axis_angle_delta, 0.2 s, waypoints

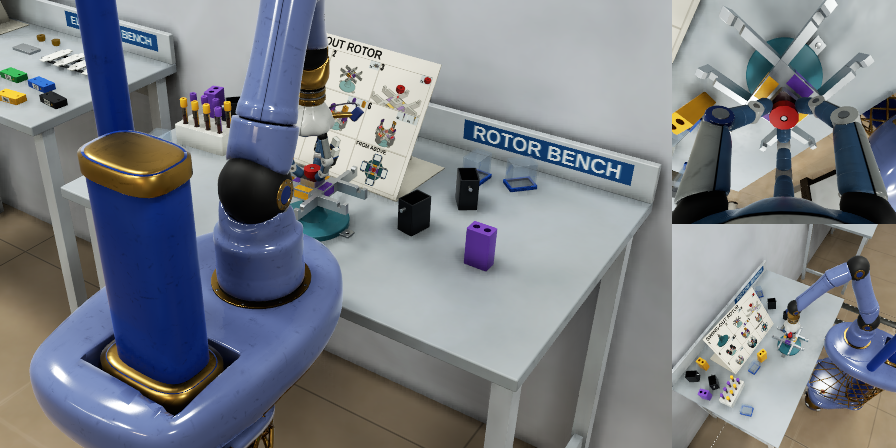R 416 162 123, 1 0 -100, -98 -21 -1, 31, tips 0 -23 146, 20 12 147, -20 11 147. Base. Camera -790 -745 943, 69 49 -53, 57 -82 -1

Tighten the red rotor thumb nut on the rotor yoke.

position: 0.0 -0.1 0.0; rotation: 0.01 0.01 -1.00 2.4; gripper: 1.5; thumb: 0.0 0.3 0.0; index: -0.4 -0.2 0.0; middle: 0.2 -0.1 -0.1
base: 0.0 0.0 0.0
